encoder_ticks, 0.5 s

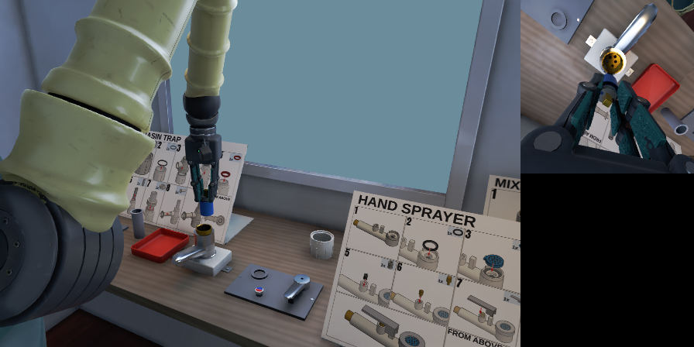R joints 152 15 12 121 -32 -37 25, 623 -206 191, 0 0 -100, -9 100 0, 22. Torso joints 629. Base. Camera -213 -502 556, 93 17 -34, 18 -98 1
3776,2219,2186,3426,1684,1623,2338,22,629,0,0,2048

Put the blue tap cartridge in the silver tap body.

3788,2209,2172,3467,1686,1654,2357,16,629,0,0,2048
